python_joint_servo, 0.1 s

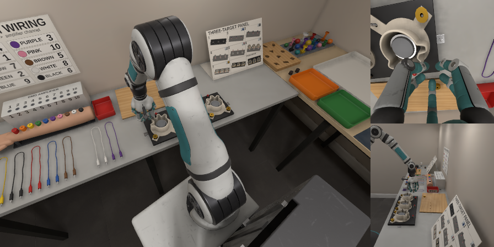R joints 5 34 105 -1 37 -21, 599 -52 82, 6 -2 -100, 96 29 5, 33, tips 0 -24 146, 23 -8 146, 14 20 146, -14 19 146, -23 -7 146. Torso joints 679. Base. Head -37 54. Camera 2 142 816, 47 -36 -81, -60 -80 0
arm.servo_j([0.090, 0.599, 1.835, -0.025, 0.644, -0.360])
arm.gripper.move(0.033)
arm.move_thumb(0.000, -0.024, 0.146)
arm.move_index(0.023, -0.008, 0.146)
arm.move_middle(0.014, 0.020, 0.146)
arm.move_ring(-0.014, 0.019, 0.146)
arm.move_little(-0.023, -0.007, 0.146)
torso.move(0.679)
base.move(0.000, 0.000, 0.000)
head.move(-0.643, 0.935)

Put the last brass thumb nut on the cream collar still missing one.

arm.servo_j([0.100, 0.724, 1.608, -0.010, 0.772, -0.443])
arm.move_index(0.023, -0.007, 0.146)
arm.move_middle(0.015, 0.020, 0.146)
arm.move_little(-0.024, -0.007, 0.146)
head.move(-0.640, 0.933)
